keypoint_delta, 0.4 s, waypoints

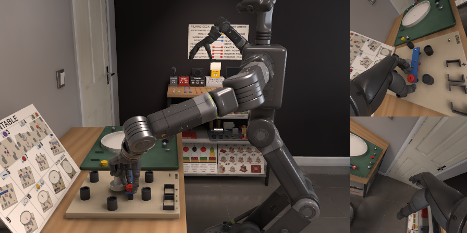R 150 170 1711, 0 100 0, -97 0 24, 96, tips 15 -12 123, 21 106 124, 4 106 125, -13 107 122, -28 104 102. L -131 451 807, 1 100 0, 53 -1 -85, 41, tips 16 -19 124, 24 -75 125, 6 -74 125, -10 -40 66, -21 -39 59. Base. Camera 524, 0 28 96, 100 -1 0

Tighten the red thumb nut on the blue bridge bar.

R500500500 L500500498524500522473500480t500500500i499500500m500500500r500500500l500501499 B500500500
